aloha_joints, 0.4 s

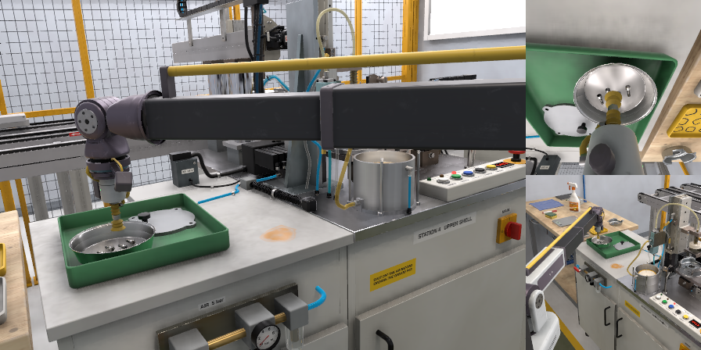R joints 5 90 242 249 0 -89 25, 1020 -82 67, 1 0 -100, 50 87 0, 40. Torso joints 630. Camera 577 538 338, 26 -93 -26, -96 -26 -6
[0.084, 1.571, 0.242, 0.249, -0.002, -1.557, 0.441, 1.00, 0.630]

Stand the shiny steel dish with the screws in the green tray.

[0.083, 1.624, 0.192, 0.199, 0.000, -1.340, 0.441, 1.00, 0.630]
